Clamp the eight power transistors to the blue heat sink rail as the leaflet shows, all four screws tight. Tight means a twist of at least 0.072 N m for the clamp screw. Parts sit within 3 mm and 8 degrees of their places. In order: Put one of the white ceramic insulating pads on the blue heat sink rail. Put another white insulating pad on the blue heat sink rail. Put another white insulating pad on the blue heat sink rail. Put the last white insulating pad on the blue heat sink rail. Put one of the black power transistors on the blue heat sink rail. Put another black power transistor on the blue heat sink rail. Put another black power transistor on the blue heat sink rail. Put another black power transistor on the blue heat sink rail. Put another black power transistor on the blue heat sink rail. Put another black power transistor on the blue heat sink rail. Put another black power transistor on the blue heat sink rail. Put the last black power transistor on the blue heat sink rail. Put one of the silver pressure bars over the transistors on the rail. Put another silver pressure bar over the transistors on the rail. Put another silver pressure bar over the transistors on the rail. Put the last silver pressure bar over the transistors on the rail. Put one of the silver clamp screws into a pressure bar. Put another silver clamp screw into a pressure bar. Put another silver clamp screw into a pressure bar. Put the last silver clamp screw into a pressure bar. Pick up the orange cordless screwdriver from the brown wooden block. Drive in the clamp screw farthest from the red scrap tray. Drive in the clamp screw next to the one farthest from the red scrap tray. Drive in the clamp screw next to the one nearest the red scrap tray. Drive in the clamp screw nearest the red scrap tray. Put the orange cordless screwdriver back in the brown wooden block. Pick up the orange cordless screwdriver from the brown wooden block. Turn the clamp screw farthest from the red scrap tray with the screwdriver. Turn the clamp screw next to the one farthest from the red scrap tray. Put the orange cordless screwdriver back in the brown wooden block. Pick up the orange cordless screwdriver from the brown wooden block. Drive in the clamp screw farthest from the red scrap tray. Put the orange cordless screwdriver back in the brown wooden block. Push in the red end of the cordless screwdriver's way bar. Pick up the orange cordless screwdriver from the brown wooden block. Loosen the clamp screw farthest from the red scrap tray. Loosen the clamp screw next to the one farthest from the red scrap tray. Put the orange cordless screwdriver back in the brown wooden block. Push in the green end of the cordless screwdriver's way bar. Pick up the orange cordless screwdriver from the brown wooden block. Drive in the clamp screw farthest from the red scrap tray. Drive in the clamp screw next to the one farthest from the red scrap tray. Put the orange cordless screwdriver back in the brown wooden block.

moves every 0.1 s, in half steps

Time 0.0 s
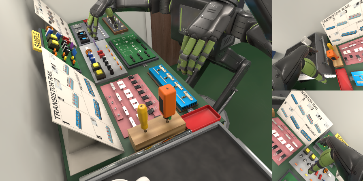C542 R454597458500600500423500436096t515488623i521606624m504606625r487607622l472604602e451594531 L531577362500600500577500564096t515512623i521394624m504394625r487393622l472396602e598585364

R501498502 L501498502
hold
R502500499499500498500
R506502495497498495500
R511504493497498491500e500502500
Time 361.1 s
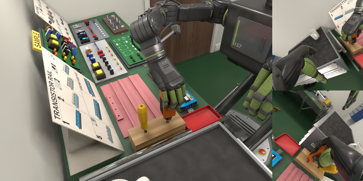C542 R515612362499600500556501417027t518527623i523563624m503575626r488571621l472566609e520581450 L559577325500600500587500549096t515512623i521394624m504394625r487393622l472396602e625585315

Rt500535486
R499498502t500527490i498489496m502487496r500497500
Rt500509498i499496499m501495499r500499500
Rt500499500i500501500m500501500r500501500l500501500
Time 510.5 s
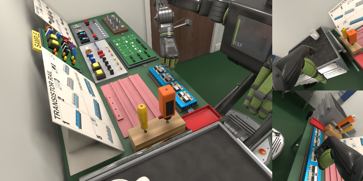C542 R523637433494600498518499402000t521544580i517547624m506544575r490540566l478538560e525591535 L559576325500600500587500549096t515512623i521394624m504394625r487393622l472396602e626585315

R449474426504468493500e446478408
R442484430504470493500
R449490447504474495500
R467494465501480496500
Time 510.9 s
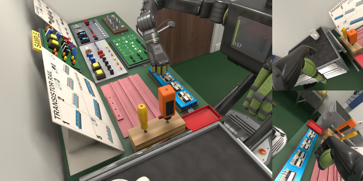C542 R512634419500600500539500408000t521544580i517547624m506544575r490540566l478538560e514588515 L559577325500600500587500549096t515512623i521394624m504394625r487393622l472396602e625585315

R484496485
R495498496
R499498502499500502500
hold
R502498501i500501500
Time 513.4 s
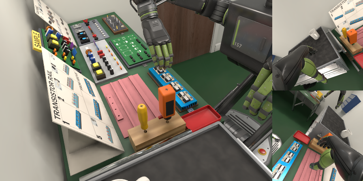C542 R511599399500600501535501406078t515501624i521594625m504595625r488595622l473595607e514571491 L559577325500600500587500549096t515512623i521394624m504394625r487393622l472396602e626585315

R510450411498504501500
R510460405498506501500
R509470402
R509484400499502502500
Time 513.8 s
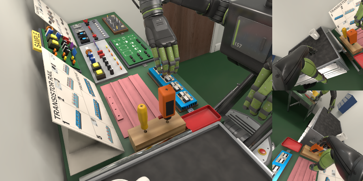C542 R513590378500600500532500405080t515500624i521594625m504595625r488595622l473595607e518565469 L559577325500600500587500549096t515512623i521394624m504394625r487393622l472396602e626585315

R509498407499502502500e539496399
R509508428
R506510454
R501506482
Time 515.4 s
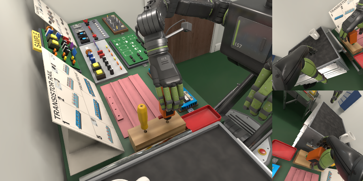C542 R514610360500600500530500405070t515504624i521590625m504589625r488590622l473591608e520574455 L559577325500600500587500549096t515512623i521394624m504394625r487393622l472396602e625585315

R499510504
R499502502
hold
hold
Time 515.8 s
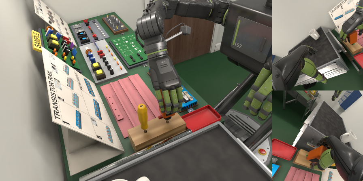C542 R513611360500600500530500405070t515504624i521590625m504589625r488590622l473591608e519575455 L559577325500600500587500549096t515512623i521394624m504394625r487393622l472396602e625585315

hold
hold
R501496504
R500496506
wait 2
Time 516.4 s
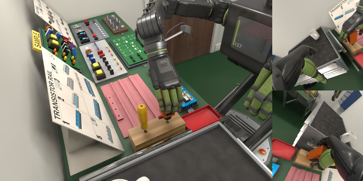C542 R513611361500600500530500405070t515504624i521590625m504589625r488590622l473591608e519575455 L559577325500600500587500549096t515512623i521394624m504394625r487393622l472396602e625585315

R501498502
hold
Rt500506500i500494500m500495500r500495500l500494501
hold
Rt500506500i500494500m500495500r500495500l500494500
Rt500505500i500494500m500495500r500495500l500496500
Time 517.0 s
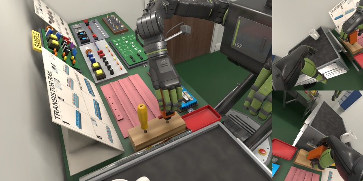C542 R513611361500600500530500405058t515510624i521583625m504584625r488584622l473584609e519575455 L559577325500600500587500549096t515512623i521394624m504394625r487393622l472396602e625585315

Rt500505500i500494500m500495500r500495500l500496500
Rt500505500i500495500m500495500r500495500l500495500
Rt500504500i500495500m500495500r500495500
Rt500504500i500495500m500495500r500495500l500496500
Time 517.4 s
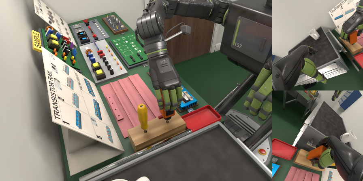C542 R513611361500600500530500405046t515516624i521576625m504577625r488578622l473578609e519575455 L559577325500600500587500549096t515512623i521394624m504394625r487393622l472396602e625585315

Rt500504500i500496500m500495500r500495500l500496500
Rt500504500i500496500m500495500r500495500l500496500
Rt500504500i500496500m500495500r500495500l500496500
Rt500501500i500501500m500499500r500494500l500495500
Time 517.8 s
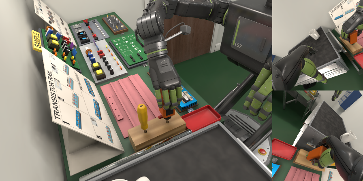C542 R513611361500600500530500405039t515518624i521572625m504572626r488572622l472573609e519575455 L559577325500600500587500549096t515512623i521394624m504394625r487393622l472396602e625585315

Rt501517497i500494499m500497499r500497499
Rt503532490i500486496m500493497r500496499
Rt504542484i499479494m500489496r500494498
Rt503539485r500494499
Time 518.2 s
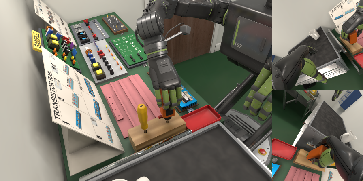C542 R513611361500600500530500405036t517522624i520573625m504572625r487571622l472570609e519575455 L559577325500600500587500549096t515512623i521394624m504394625r487393622l472396602e625585315

Rt502539485i499476493m501487496l500498500
hold
Rr501494498
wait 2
R501470504
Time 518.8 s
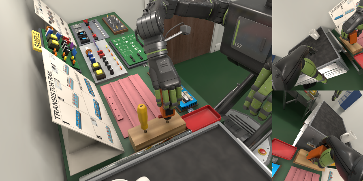C542 R513611361500600500530500405036t517522624i520572625m504572625r487571621l472568609e519575455 L559577325500600500587500549096t515512623i521394624m504394625r487393622l472396602e625585315

R501442504t501540484m500487496
R503412505
R504402516e524454489
R499422552e504458537
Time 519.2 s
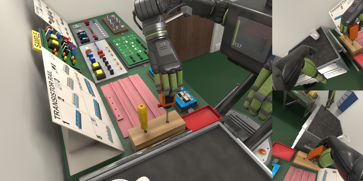C542 R514593363500600500530500405036t517521624i520572625m503572625r487571621l472568609e522566457 L559577324500600500587500549096t515512623i521394624m504394625r487393622l472396602e626585315

R493454592t500540484i501476493r501495499e477474583
R491478612e468492605
R493486613e474498607
R494490611500498500500e481504603
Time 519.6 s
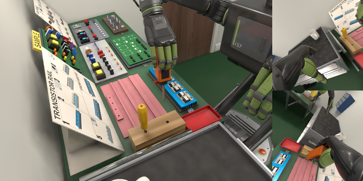C542 R512589383500600500530499405036t516521624i522572625m504572625r488572622l472568609e517564475 L559577325500600500587500549096t515512623i521394624m504394625r487393622l472396602e625585315

R496492610500496500500e487510598
R497494608500494500500e493514592
R497498606502494499500e499516587
R499502606502494499500e503522587
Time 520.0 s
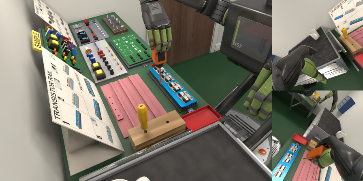C542 R511589406500600500533500406036t515521624i522572625m504572625r488572622l472568609e516567496 L559577325500600500587500549096t515512623i521394624m504394625r487393622l472396602e626585315

R503506607500494500500e507526588
R503510607500494500500e513528588
R501510607501494498500e518530585
R503516607501494498500e523534582
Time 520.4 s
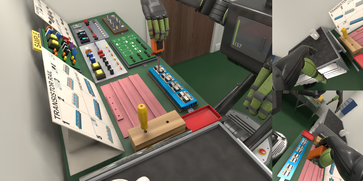C542 R511591430500600499537499407036t515521624i522572625m504572625r488572622l472568609e519574516 L559577325500600500587500549096t515512623i521394624m504394625r487393622l472396602e626585315

R506522604500494500500e528536580
R509526582502496501500
R511524553
R507514525
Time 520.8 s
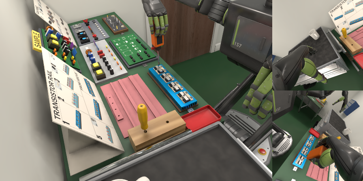C542 R513597448500600500540500408036t515521624i522572625m504572625r488572622l472568609e525581531 L559576325500600500587500549096t515512623i521394624m504394625r487393622l472396602e626585315

hold
R502496499
hold
hold
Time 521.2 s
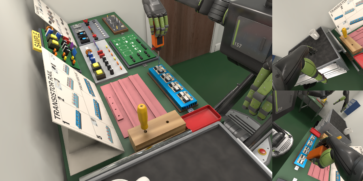C542 R513598448501600500540500408036t515521624i522572625m504572625r488572622l472568609e525582532 L559577325500600500587500549096t515512623i521394624m504394625r487393622l472396602e625585315

hold
hold
R504496499
hold
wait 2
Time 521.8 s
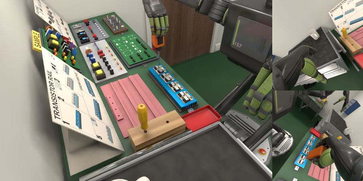C542 R513598448501600500540500408036t515521624i522572625m504572625r488572622l472568609e525581532 L559577325500600500587500549096t515512623i521394624m504394625r487393622l472396602e625585315

R499500498
R497504497
R499506498
R500504500
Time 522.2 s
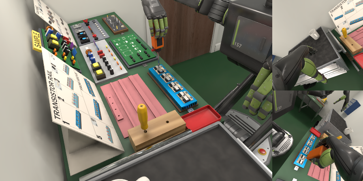C542 R512600448501600500540500408036t515521624i522572625m504572625r488572622l472568609e525582531 L559577325500600500587500549096t515512623i521394624m504394625r487393622l472396602e625585315

R502506501
R502508501
R502510499
R504514499
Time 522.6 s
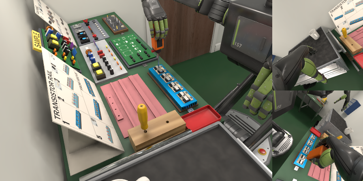C542 R513601447500600500540500408036t515521624i522572625m504572625r488572622l472568609e525583532 L559576325500600500587500549096t515512623i521394624m504394625r487393622l472396602e625585315

hold
R501514502
hold
hold
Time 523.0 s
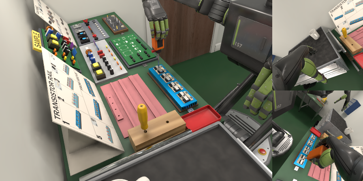C542 R513601448500600500540500408036t515521624i522572625m504572625r488572622l472568609e525583532 L560577325500600500587500549096t515512623i521394624m504394625r487393622l472396602e625585315

hold
R499514502
hold
hold
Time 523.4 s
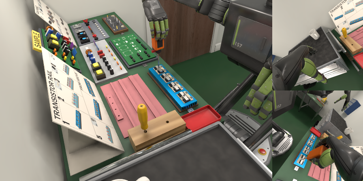C542 R513601448500600500540500408036t515521624i522572625m504572625r488572622l472568609e525583532 L560576325500600500587500549096t515512623i521394624m504394625r487393622l472396602e625585315

hold
hold
hold
hold
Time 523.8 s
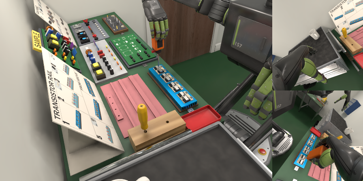C542 R513602448500600500540500408036t515521624i522572625m504572625r488572622l472568609e525583532 L560576325500600500587500549096t515512623i521394624m504394625r487393622l472396602e625585315

hold
R499514502
hold
hold
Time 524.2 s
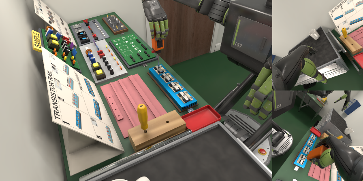C542 R513602448500600500540500408036t515521624i522572625m504572625r488572622l472568609e525583532 L560576325500600500587500549096t515512623i521394624m504394625r487393622l472396602e625585315

hold
hold
hold
hold
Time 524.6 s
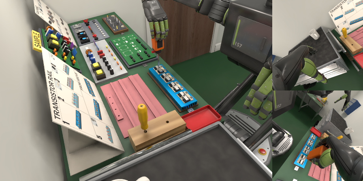C542 R513602448500600500540500408036t515521624i522572625m504572625r488572622l472568609e525583532 L560576325500600500587500549096t515512623i521394624m504394625r487393622l472396602e625585315

hold
hold
hold
hold
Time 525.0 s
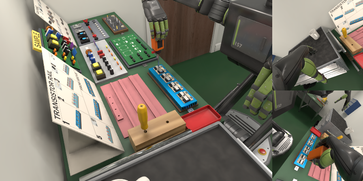C542 R513602448500600500540500408036t509520624i522569625m504572625r488574622l472568609e525583532 L559576325500600500587500549096t515512623i521394624m504394625r487393622l472396602e625585315

Rt507541484i498479493m501487496
Rt514543484i498484495r499492498
Rt521544485i498488497m500489497r499491498
Rt523544484r499491498
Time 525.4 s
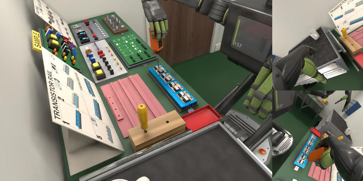C542 R513602448500600499541499409035t501519623i521565624m506571625r488577622l472568609e525583532 L559576325500600500587500549096t515512623i521394624m504394625r487393622l472396602e625585315

Rt524545484i499488496r499491498
Rt525545484
R500510500t526545483
R500512500
Rt527545482r500492499
R502512501
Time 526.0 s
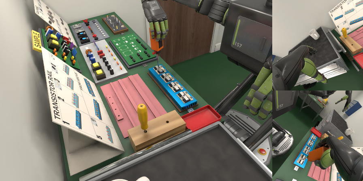C542 R513602448500600499542500409035t504519623i522566624m506572625r487577621l472568609e525583532 L559576325500600500587500549096t515512623i521394624m504394625r487393622l472396602e625585315

Ri498486495m498488496
hold
hold
R500506500501494498500t526538487i498489497m498489497r499495499
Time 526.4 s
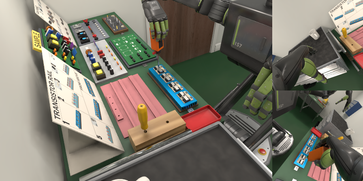C542 R513602448500600499542500409035t504519623i522567624m505572625r487577622l472568609e525583532 L559576325500600500587500549096t515512623i521394624m504394625r487393622l472396602e625585315

R498500499501482498500t524530492i498493498m498491498r499496499
R500500500501476498500t520523496i498496500m498493499r500496499
R500500500500476500500t516518497i499497500m499494499
R501500502500476500500t512515498i499497500m499495499
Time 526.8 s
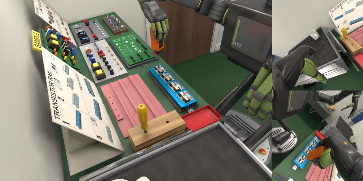C542 R512602448500600500559500419037t512519624i521571625m504573626r486575621l472568609e522583528 L559577325500600500587500549096t515512623i521394624m504394625r487393622l472396602e625585315

R501500502500476500500t509512498e492494485
R502500501500486500500t507510499i499496499m500496499
Rt505509499i500496499r501499500
Rt504509499
R501500502t504508499
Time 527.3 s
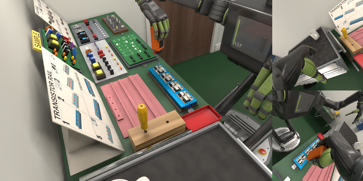C542 R512602448500600500568499427038t515519624i521572625m504573626r487574621l472568609e521582526 L559577325500600500587500549096t515512623i521394624m504394625r487393622l472396602e626585315

Rt505512498i500494499m500496499
Rt505524494i499488497m500492498r500498500
Rt506538487i499480494m500488496r500496500
R502496501t506542484i499478493m500487496r500495499
R502492501i499477493m500486496r500495499l500499500
R504482501r500494499
R504472499500504500500m501486495
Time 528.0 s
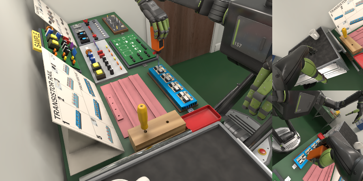C542 R512602448501600501568500427036t515521624i520572625m503572626r487573621l472567609e521582525 L559577325500600500587500549096t515512623i521394624m504394625r487393622l472396602e626585315

R514460481499512502500
R525450459497522503500t504542483i500477493m501486495r501494499
R536452444496532505500
R537492440499536504500e502478488
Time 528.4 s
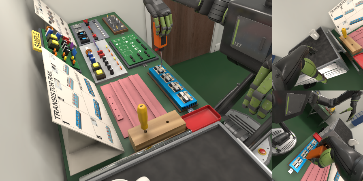C542 R516595441499600500557500418036t517521625i520572625m504571626r487571621l472567609e520578523 L559576325500600500587500549096t515512623i521394624m504394625r487393622l472396602e626585315

R531512447498532501500e504484495
R525520459498526501500
R512516481499514502500
R505504497
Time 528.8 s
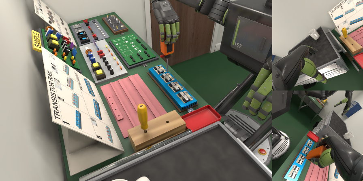C542 R521598431497600499541500409036t517521625i520572625m504571626r487571621l472567609e521576522 L559577325500600500587500549096t515512623i521394624m504394625r487393622l472396602e625585315

Rt500542483
hold
R502498501
hold
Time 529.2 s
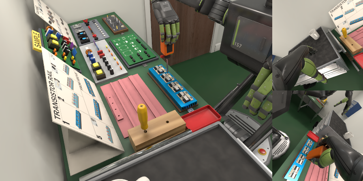C542 R521598431497600499541500409036t516521624i520571625m504572626r487571621l472567609e521576522 L559577325500600500587500549096t515512623i521394624m504394625r487393622l472396602e625585315

R502500501
R500500500
hold
hold
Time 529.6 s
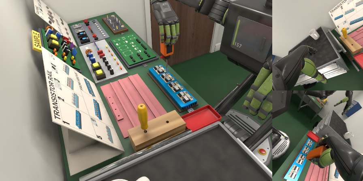C542 R521599431497600499541500409036t516521624i520571625m504572626r487572621l472567609e520576522 L559577325500600500587500549096t515512623i521394624m504394625r487393622l472396602e625585315

hold
R496498501
R491500502
R494502500
R499502502
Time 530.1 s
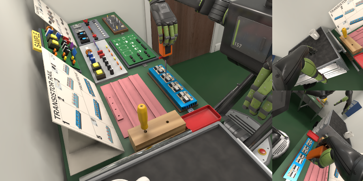C542 R519600431498600499541500409036t516521624i520571625m504572626r487572621l472567609e520577521 L559577325500600500587500549096t515512623i521394624m504394625r487393622l472396602e625585315

R501504502
R502508501t500541483
R502512501
R501516502
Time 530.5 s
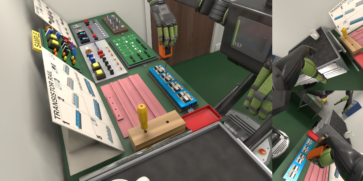C542 R519601431497600498541500409036t515521624i520571625m504572626r487572621l472567609e520577522 L559576325500600500587500549096t515512623i521394624m504394625r487393622l472396602e625585315

R501516502
R499516502502500499500
hold
R500516500
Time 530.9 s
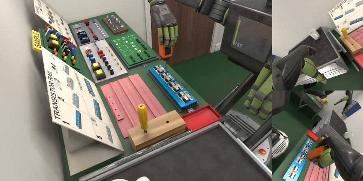C542 R520601431497600498540499409036t514521624i520571625m504572626r487572621l472567609e520578522 L560577325500600500587500549096t515512623i521394624m504394625r487393622l472396602e625585315

hold
R499518502
R499518504
hold
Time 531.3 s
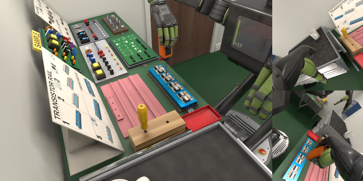C542 R520601431497600498540500409036t514521624i520571625m504572626r487572621l472567609e520578522 L560577325500600500587500549096t515512623i521394624m504394625r487393622l472396602e625585315

hold
hold
hold
hold
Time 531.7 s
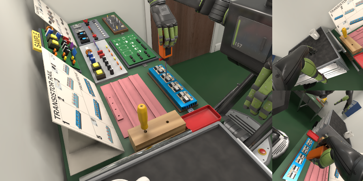C542 R520601431497600498540500409036t514521624i520571625m504572626r487572621l472567609e520578522 L560577325500600500587500549096t515512623i521394624m504394625r487393622l472396602e625585315

hold
hold
hold
R498516501
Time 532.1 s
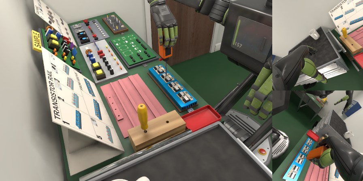C542 R520602431497600498540500409036t514521624i520571625m504572626r487572621l472567609e520578522 L560576325500600500587500549096t515512623i521394624m504394625r487393622l472396602e625585315

Rt503541484m501487496
R499516504
hold
hold
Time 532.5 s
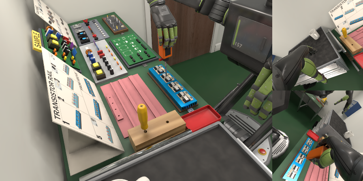C542 R519602431497600498540499409036t514521624i520571625m504572626r487572621l472567609e520578522 L560576325500600500587500549096t515512623i521394624m504394625r487393622l472396602e625585315

hold
hold
hold
hold
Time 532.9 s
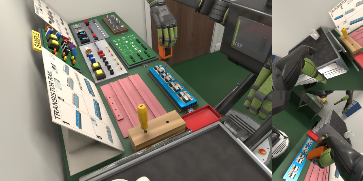C542 R519602431497600498541499409036t514521624i520571625m504572626r487572621l472567609e520578522 L560576325500600500587500549096t515512623i521394624m504394625r487393622l472396602e625585315

Rt504541484
hold
hold
hold
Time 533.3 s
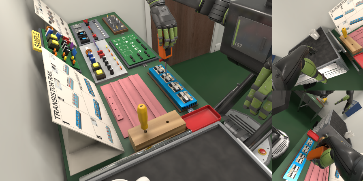C542 R519602431497600498541500409036t510520624i520570625m505572626r487574622l472567609e520578522 L559576325500600500587500549096t515512623i521394624m504394625r487393622l472396602e625585315

Rt509542484i500480494m500487496r500494499
Rt514544484i500483495
Rt519545484i500486496m499488497
Rt522545483i499488496r500492498
